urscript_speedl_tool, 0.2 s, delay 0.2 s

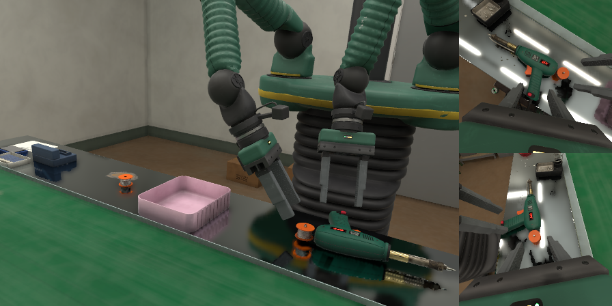R 135 302 658, 52 83 -19, -34 0 -94, 58. L 253 305 707, -7 92 -39, -99 0 17, 60. Camera 373, 2 29 96, 100 -5 0

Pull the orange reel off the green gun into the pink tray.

speedl(in_tool([0.000, 0.000, 0.000, 0.00, 0.00, 0.00]), a=5) # right
rq_move(121) # right
speedl(in_tool([0.001, 0.003, 0.033, 0.00, 0.00, 0.00]), a=5) # left
rq_move(116) # left
